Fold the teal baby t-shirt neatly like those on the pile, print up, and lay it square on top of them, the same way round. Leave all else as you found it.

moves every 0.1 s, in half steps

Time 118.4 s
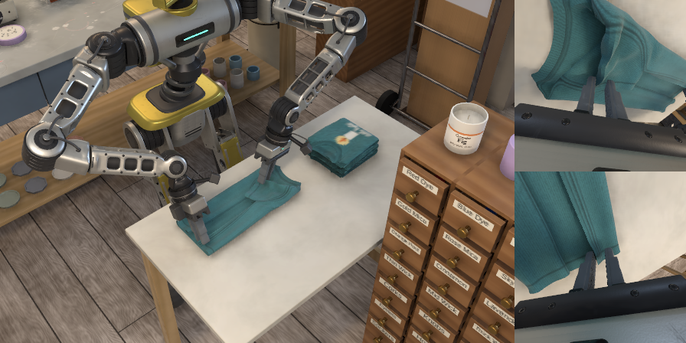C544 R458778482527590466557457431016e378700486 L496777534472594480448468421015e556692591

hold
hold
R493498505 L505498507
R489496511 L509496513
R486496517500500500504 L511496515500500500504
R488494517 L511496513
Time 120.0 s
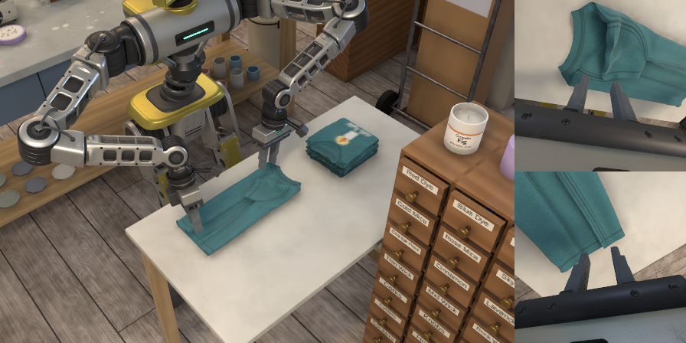C544 R454768487515597481541476412033e377695485 L499767539487598486436481426033e554681589

R502484496508508503500 L498484500503504494500
L500494500500502498500
R500500500
R500500500500500500500
B500500499
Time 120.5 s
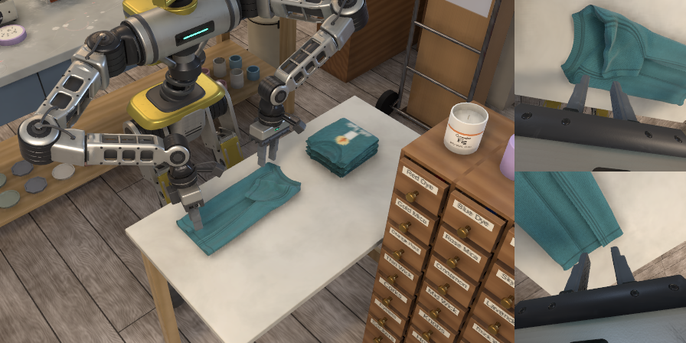C544 R454766486513598485537481409033e378694485 L498764539491599487433484427033e554679588

B500500491
B500500475
L498500498 B500500458
B500500445
R498500500 L498500500 B500500439
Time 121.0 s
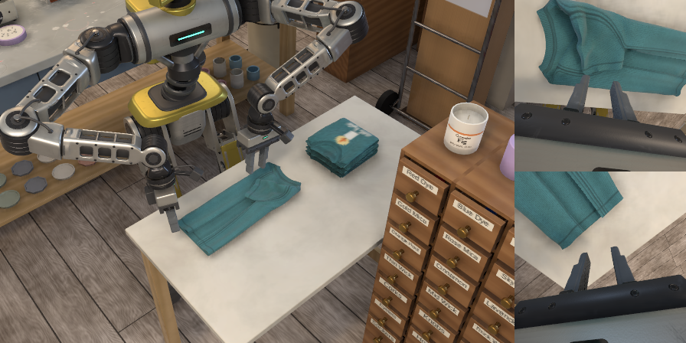C544 R438766485510598483524481405033e365694493 L489764531489599489423484438033e551679574

B500500438
B500500443
B500500453
B500500468
B500500485
